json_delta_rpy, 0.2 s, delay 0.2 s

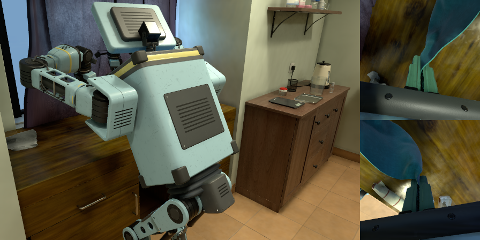R 580 -123 1042, 14 -4 -99, 87 -47 15, 2. L 582 44 1006, 30 -19 -94, -94 -23 -26, 2. Base. Camera -731 745 1399, 63 -69 -36, -73 -69 4

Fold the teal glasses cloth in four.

{"right": {"position": {"x": 0.2, "y": 4.7, "z": -3.3}, "rotation": {"roll": -1.0, "pitch": -0.2, "yaw": 6.4}, "grip": 0.00}, "left": {"position": {"x": -1.1, "y": 8.2, "z": 4.3}, "rotation": {"roll": 3.5, "pitch": 1.5, "yaw": -2.0}, "grip": 0.00}}
